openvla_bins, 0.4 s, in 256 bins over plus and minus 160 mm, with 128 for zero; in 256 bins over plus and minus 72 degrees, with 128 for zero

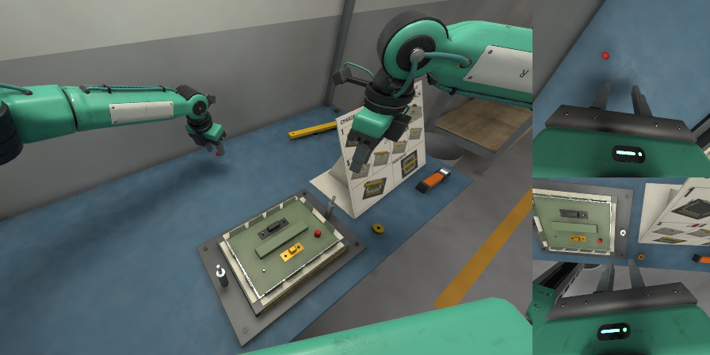R 192 -32 435, 0 70 71, 66 -53 53, 26. L -176 -95 740, 12 49 86, 90 30 -30, 40. Base. Head -10 45. Camera 1398, 0 -70 -71

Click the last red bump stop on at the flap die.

128 128 128 128 128 128 61 116 110 178 132 123 121 92 128 128 128 128 128
